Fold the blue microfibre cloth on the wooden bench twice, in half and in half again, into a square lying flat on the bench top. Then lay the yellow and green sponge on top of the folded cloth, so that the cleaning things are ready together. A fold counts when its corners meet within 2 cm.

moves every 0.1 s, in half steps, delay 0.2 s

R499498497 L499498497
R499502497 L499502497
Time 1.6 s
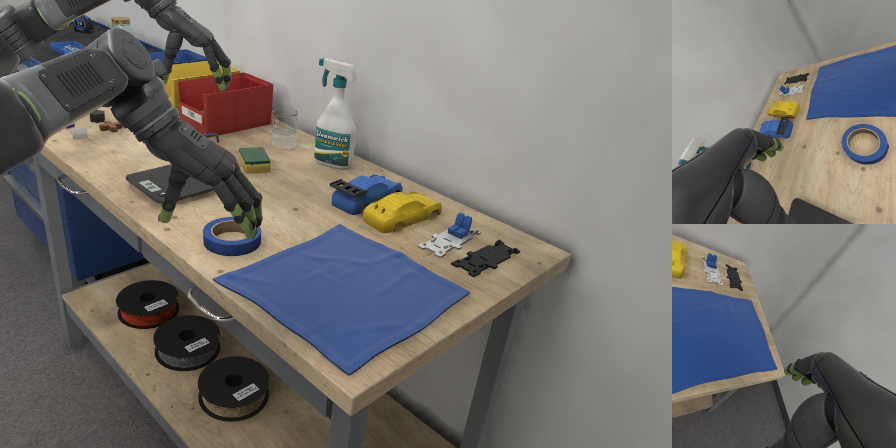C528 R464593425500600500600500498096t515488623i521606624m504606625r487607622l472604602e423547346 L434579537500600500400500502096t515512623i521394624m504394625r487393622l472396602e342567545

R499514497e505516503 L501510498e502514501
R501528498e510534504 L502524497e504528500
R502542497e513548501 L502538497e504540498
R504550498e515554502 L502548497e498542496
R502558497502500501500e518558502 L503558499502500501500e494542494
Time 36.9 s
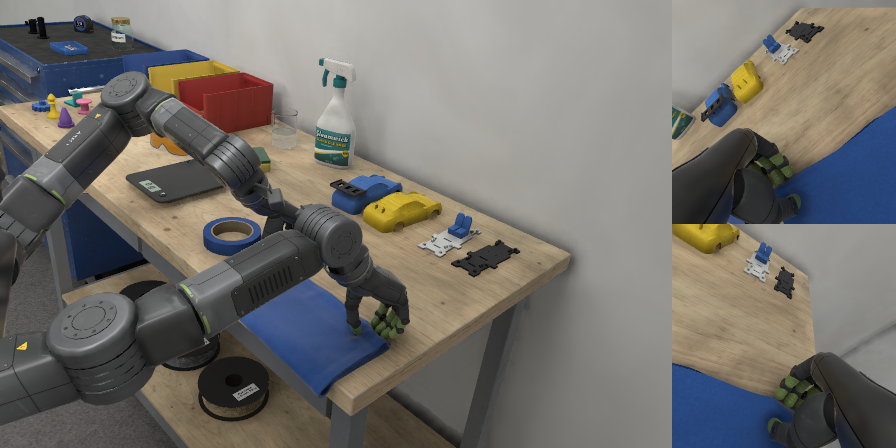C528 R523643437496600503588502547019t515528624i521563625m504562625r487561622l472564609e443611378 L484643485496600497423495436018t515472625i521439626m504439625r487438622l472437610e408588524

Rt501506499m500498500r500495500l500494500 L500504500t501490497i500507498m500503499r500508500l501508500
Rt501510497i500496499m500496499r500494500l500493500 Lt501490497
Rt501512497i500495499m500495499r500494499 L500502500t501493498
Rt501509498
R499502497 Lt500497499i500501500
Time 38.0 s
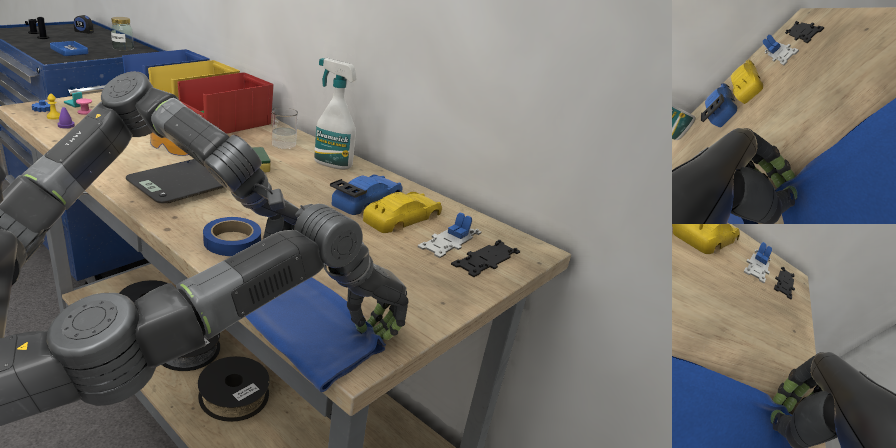C528 R523643437496600503588502547003t515538623i521555624m504557625r487553622l473554609e443611378 L484643485496600497423495436002t515462623i521445625m504444624r487448622l473445610e408588524

Rt504528486 L498500499i497517492m501508497
R497498498i499484493m500490495l500499500 Lm500508497r500502500l500502500
Rt504528486m500489495r500499500 L498498499t504471485i497518492m500509497
Li502519492l500502500
Rt504529486i499483493r500498500l500499500 Lt507470485
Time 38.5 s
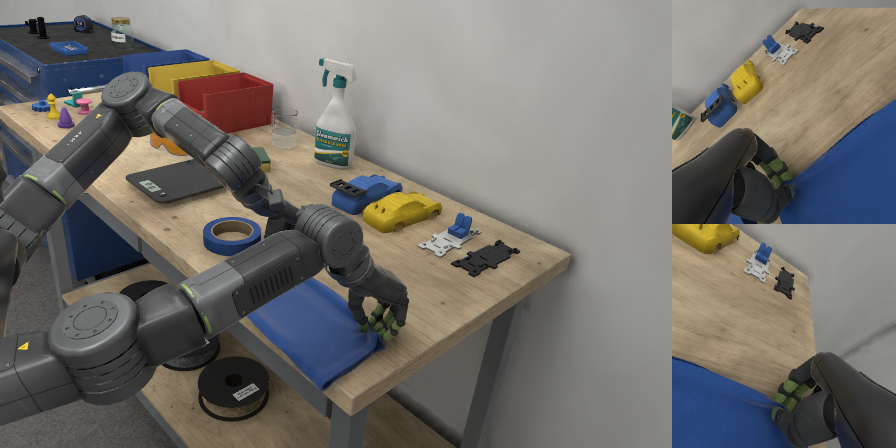C528 R523643438496600503588502547001t516540622i521556624m503556625r487552622l472553609e443611378 L485643485496600497423495436000t512461623i516445625m504446624r487450622l473448610e408588524

Li503520492r500501500
Ri498482493
Rt502529485m502489495l500499500 Lt506469485m500509496l500501500
Rr500499500 Lt505468484r500501500
Rt502529485i495482492l500499500 Li499520491m501509496
Rl500499500 Lt505468484i499521491m501509496r500501500l500501500
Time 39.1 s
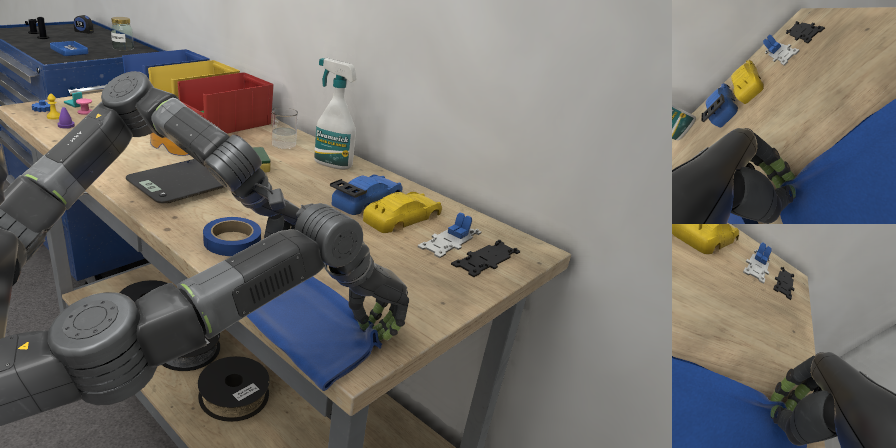C528 R523643438496600503588502547000t518541623i524555625m503553624r487550622l472552609e443611378 L484643485496600497423495436000t514461623i520446626m504447625r487451622l472450610e408588524

R495496497i497481492 L498498496
R494492494m501490496r500499500 L498494496m500510496
R492488490501500498500 L496488495t504467483
R490482489501498498500i503480491 L492482495t504466483i497521490m501509495
R490478489500498496500l500499500 L491476492m502509495
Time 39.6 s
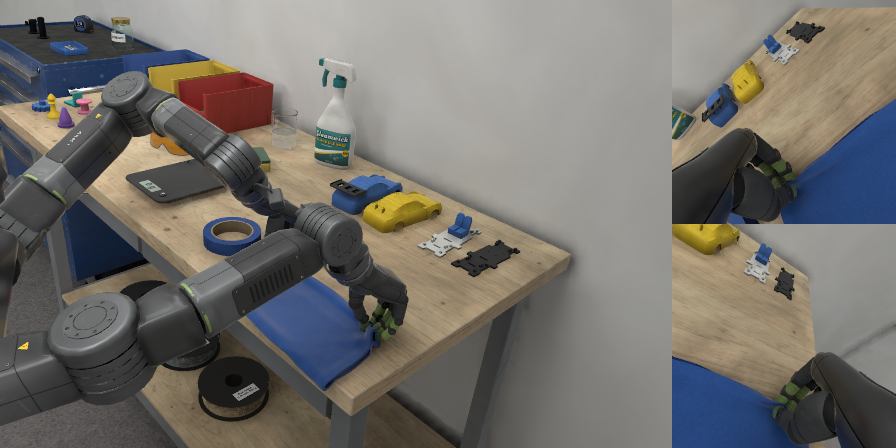C528 R523642437496600503588502547000t515542623i517556625m503553625r487549622l472551609e443611376 L484642485496600497423495436000t515461624i522447626m503448625r487452622l472451610e408588524

R491476492500496496500 L493476493
R492478490t505530485 L494476494
R494478491501498498500 L494478494
R493480493501498498500i503479491 L493480493
R493484493m502490495r500499500 L494484494
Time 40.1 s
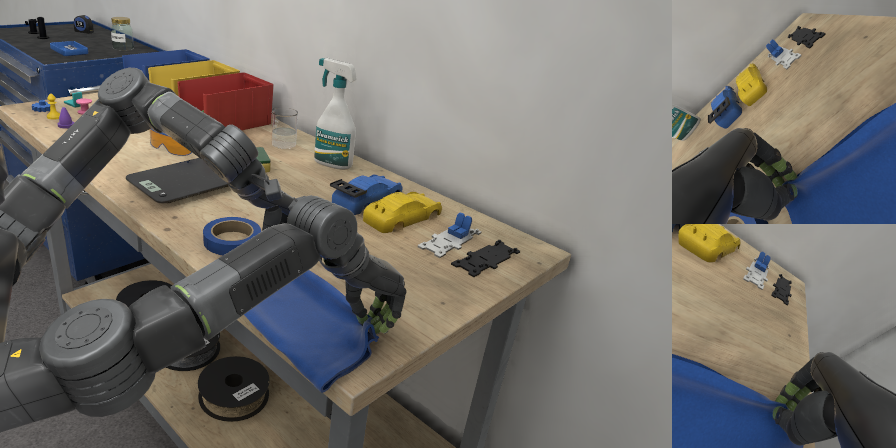C528 R522637436499600503587500549000t515542623i517556625m503553625r487548622l472550609e444608371 L483637484496600497423495436000t516461624i523447626m505449625r487452622l472451610e407586523

R492490495 L496488495
Rm502489495
R497498498 L498496499
hold
Rl501499500
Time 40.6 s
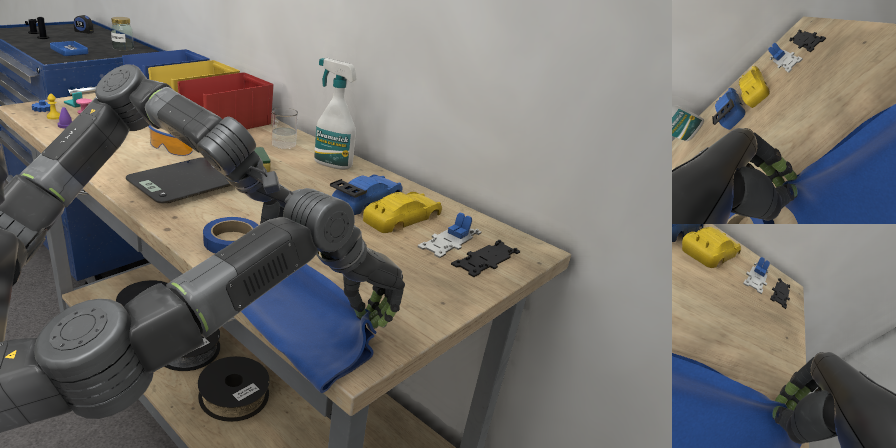C528 R521635435499600504587499549000t515542623i517557626m502553625r487547622l472550609e444607370 L482635483496600497423495436000t516461624i523447626m505449625r487452622l472451610e406585522

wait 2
R496496495 L497496498
R494492494 L494494494499500502500
R491488492500498500500 L491488492
R486484491 L489482491
R482480487 L486478489
R481476486498498499500 L485476486499500502500
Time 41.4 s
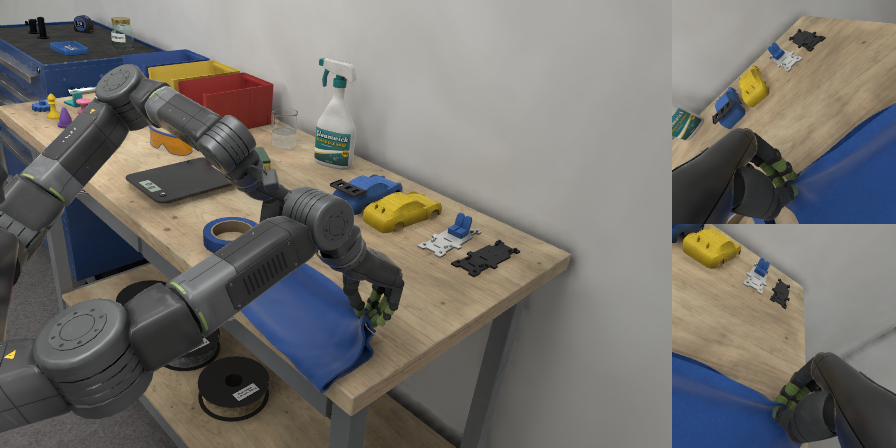C528 R520634435499600504587499550000t515542623i517557626m502553625r487547622l473549609e444606368 L482633482495600496423494436000t516461624i523447626m505449625r487452622l472451610e406584522

R481474486 L482474484
R481472486499498502500e495478490 L482472484
R481474486499498502500 L481472486499500502500
R482476484 L484474485
R481478481500498500500 L483476485499500502500
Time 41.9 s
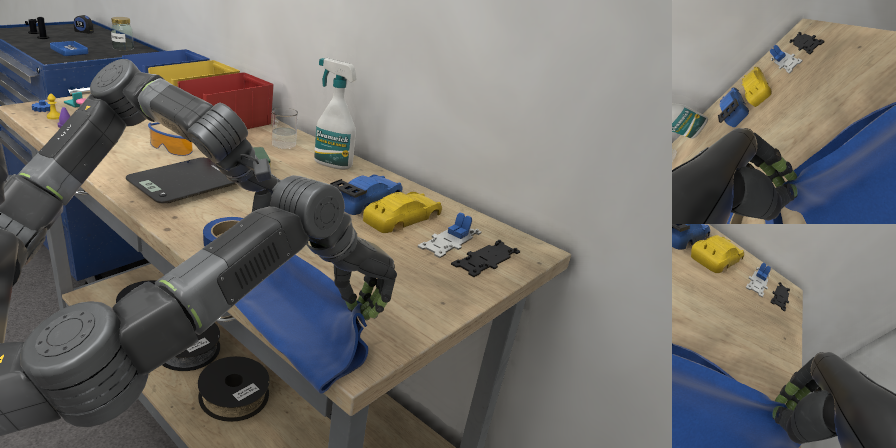C528 R516628432499600503586500551000t515542623i517557626m502553625r487547622l473549609e443602363 L478628479494600496423493436000t516461624i523447626m505449625r487452622l472451610e404581521

R481476481 L483476482499500502500
R479476480497498501500 L481476481498500503500
R478478482 L481478481
R477478483498498499500 L480478483
R477478483500498500500 L479478480499500502500
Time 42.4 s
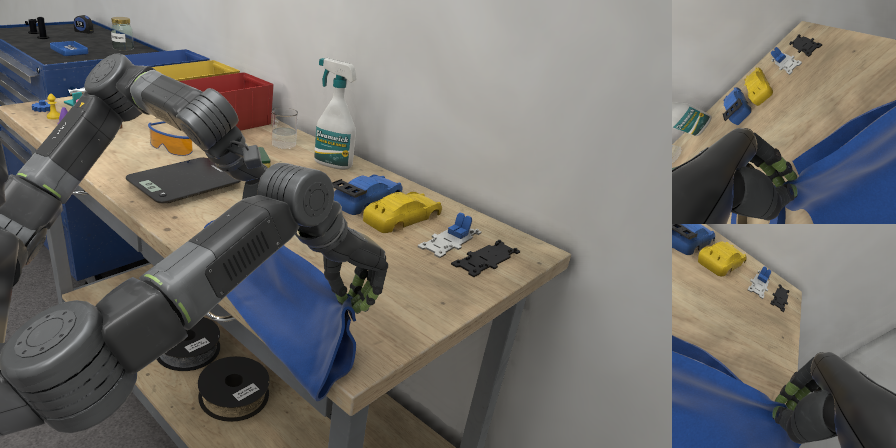C528 R511623428499600501585500553000t515542623i517557626m502553625r487547622l473549609e442599357 L474622475492600494424490436000t516461624i523447626m505449625r487452622l472451610e403579519

R477478481500496500500 L478478479498502503500
R475480480 L476480478e502496497
R478482479 L477482481498500503500
R479482480498498499500 L478484482
R482486484 L482486484496500502500
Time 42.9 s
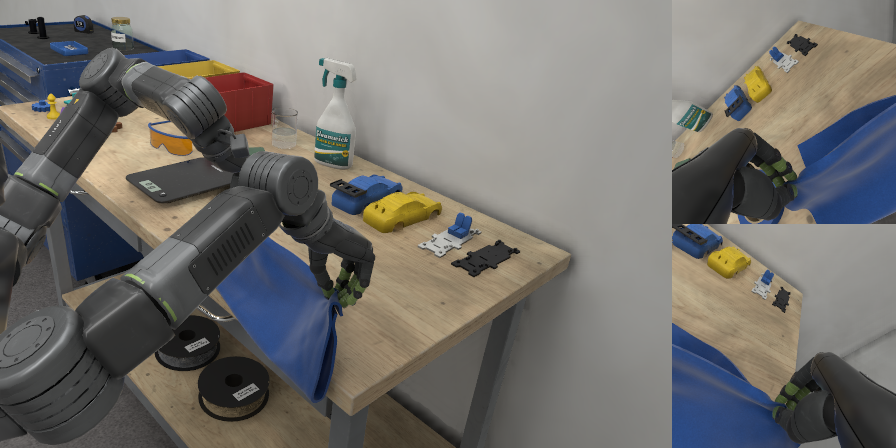C528 R506618424499600501584500554000t515542623i517557626m502553625r487547622l473549609e441596350 L469617471491599493423488437000t516461624i523447626m505449625r487452622l472451610e402577518

R484486488 L484488488
R488490490 L486490491499500502500
R492494495500498500500 L492494495
R495496497
L497498498
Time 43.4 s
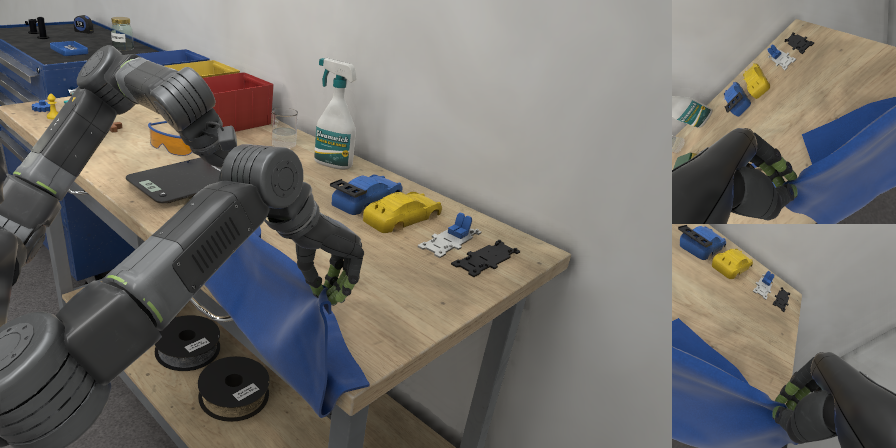C528 R503615421500600500583500555000t515542623i517557626m502553625r487547622l473549609e440594347 L465615468489599491424486437000t516461624i523447626m505449625r487452622l472451610e401575517

hold
R497498498 L497496498
hold
hold
hold
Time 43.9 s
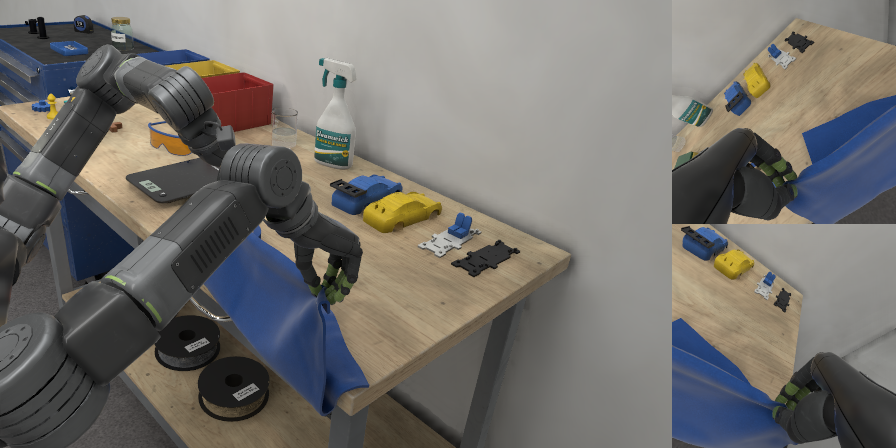C528 R502615421500600500583500556000t515542623i517557626m502553625r487547622l473549609e440594347 L464615468489599492424486437000t516461624i523447626m505449625r487452622l472451610e401575517

R499498497
hold
hold
R498498499
hold
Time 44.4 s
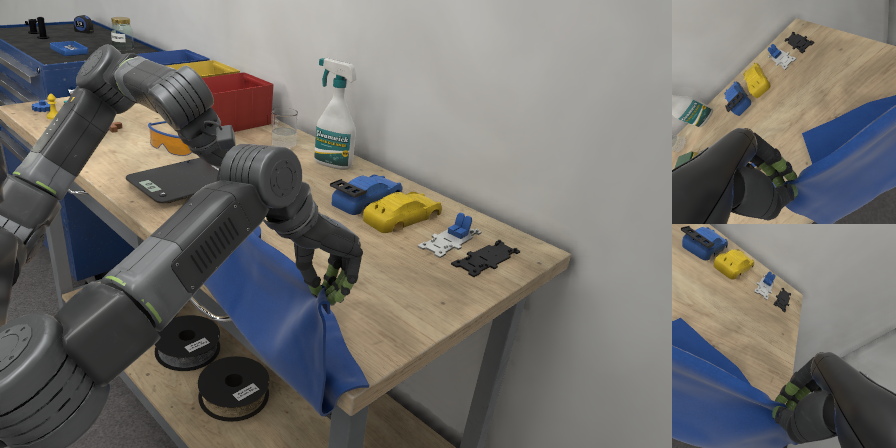C528 R503615421500600500583500556000t515542623i517557626m502553625r487547622l473549609e440595347 L464615468489599492424486437000t516461624i523447626m505449625r487452622l472451610e401575517

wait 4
R499496497 L497496498
R501492498501500498500 L498492496501500498500
R502486501502500497500 L499486497
R501480503503500495500 L500482496500500496500
R502474504504500493500 L500476496501500494500
R504470505505500492500 L500472496503500492500
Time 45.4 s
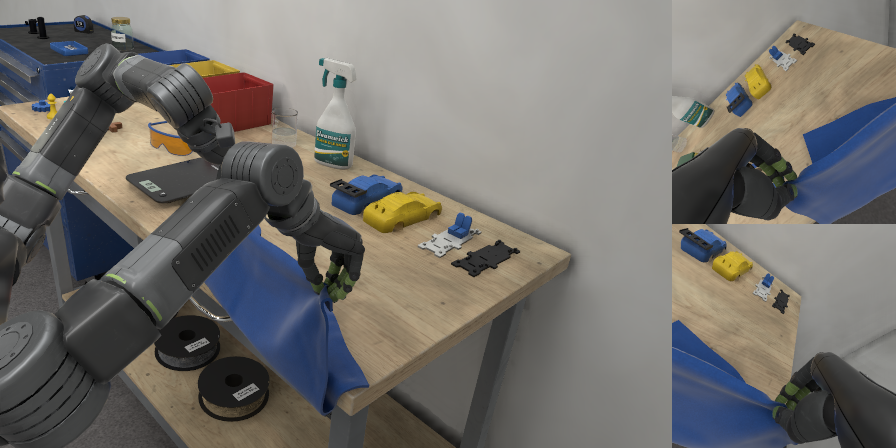C528 R503613421501600501583498556000t515542623i517557626m502553625r487547622l473549609e440594347 L465613468490599492424487437000t516461624i523447626m505449625r487452622l472451610e401574516

R507466504508500491500 L498466496504502493500
R508466505508500491500 L498462496505502492500
R510466504506500490500 L498460496504500490500
R510466504506498490500 L499460497504500490500
R508462503506498490500 L498460496503500492500
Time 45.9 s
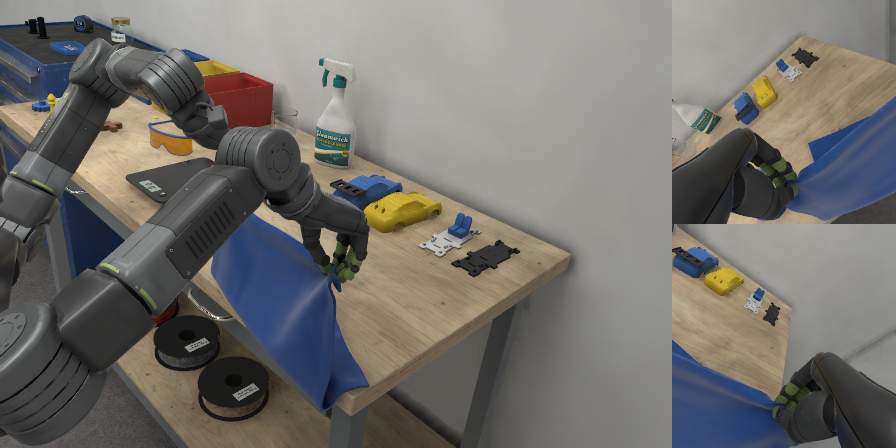C528 R506606423509599506582489556000t515542623i517557626m502553625r487547622l473549609e439592348 L465605467497600495423494437000t516461624i523446626m505449625r487452622l472451610e398571514

R506460501509498489500 L498460496503502492500
R504460500509500489500 L497462493503502492500e497496493
R501462498508500491500 L497464493502502489500
R500462500506500490500 L498466492502500489500
R498460499506500490500 L497462493501500491500
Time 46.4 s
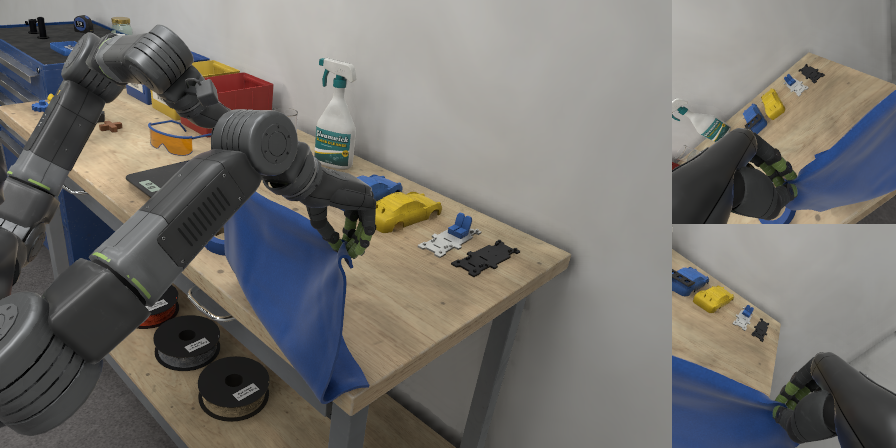C528 R508597424517598513580479555000t515542623i517557626m502553625r487547622l473549609e438590349 L466596467504600497422501437000t516461624i523446626m505448625r487452622l472451610e396569513

R497460498505498492500 L496460495503502492500
R496460495507498493500 L496460495503502492500
R494462499508498491500 L494462494503502492500
R494462499506500490500 L493462496501502491500
R495462497505500492500 L493460496501502491500
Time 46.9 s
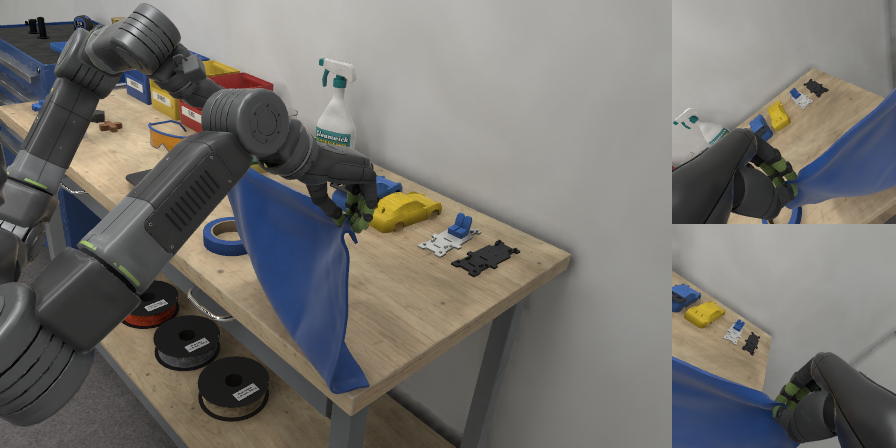C528 R508587425525595518578469555000t515543623i517557626m502553626r487547622l473549609e437588348 L465587466511599498422508438000t516461624i523446626m505448625r487452622l472451610e394567510

R495460497507498493500 L493458496501502491500
R496460495507498493500 L494456494501504491500
R497460493505498492500 L495454492504504490500e498492492
R497460493505498492500 L494456491501504491500
R496460495507498493500 L494460491501502491500
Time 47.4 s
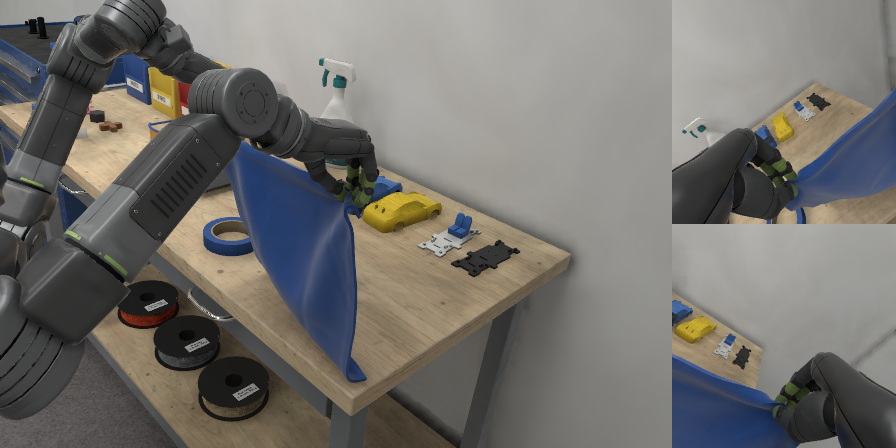C528 R508578424531592523575462554000t515543623i517557626m502553626r487547622l473549609e435585348 L465577465519598498421514440000t516460624i523446626m505448625r487452622l472451610e392565509

R499464494507500493500 L493462493500502493500
R500466493504500493500 L493464493501502494500
R499472494503500495500 L494470494501504494500
R496476495503498495500 L495478497
R497484498i502477490 L495484497500502496500
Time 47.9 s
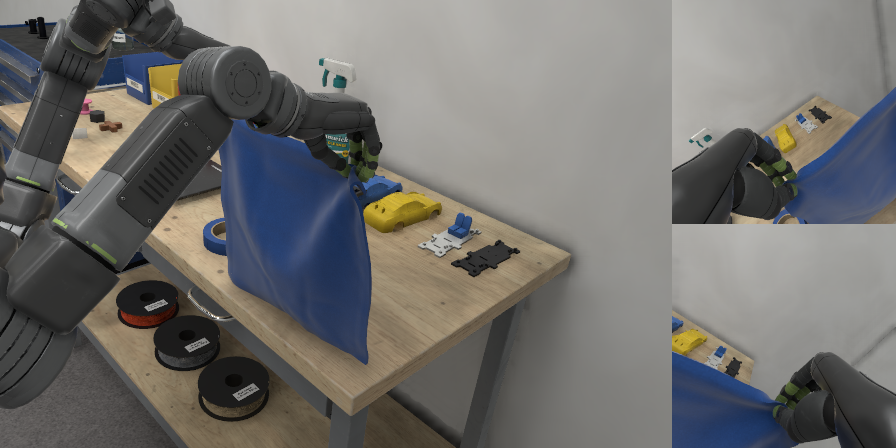C528 R509569424536589527572455553000t515543623i517557626m502553626r487547622l473549609e433583349 L464568464525597498421519442000t516460624i523446626m505448625r487452622l472451610e390563507

R497490498 L495488497
R497494498
Rt502530484m502490495
Ri496478490
hold
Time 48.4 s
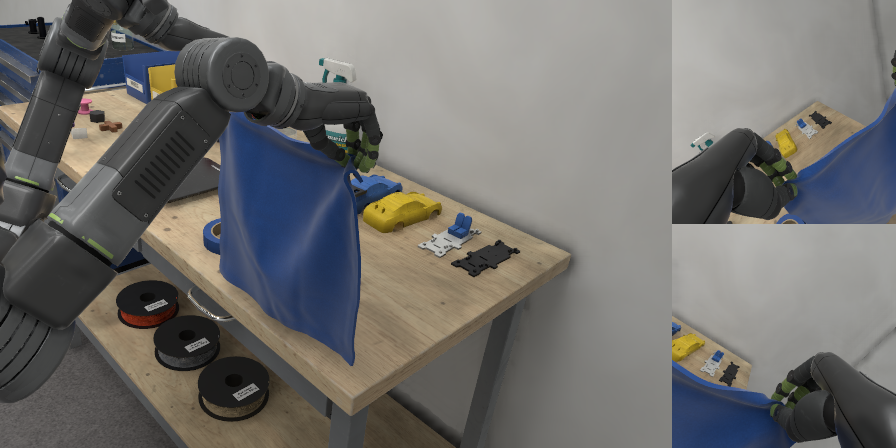C528 R508567424537589528571454553000t519543623i524557626m503551625r487547622l473549609e433582349 L464566464526596498420521443000t516460624i523446626m505448625r487452622l472451610e389562506

hold
hold
hold
hold
hold
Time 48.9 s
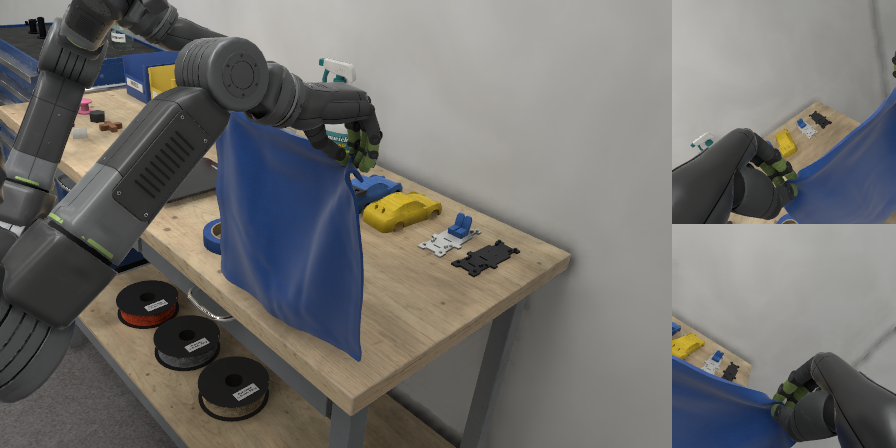C528 R508567424537589528571454553000t518543623i521557626m504551625r487547622l473549609e433582349 L464566464526596498420521443000t516460624i523446626m505448625r487452622l472451610e389562506

hold
hold
hold
hold
hold
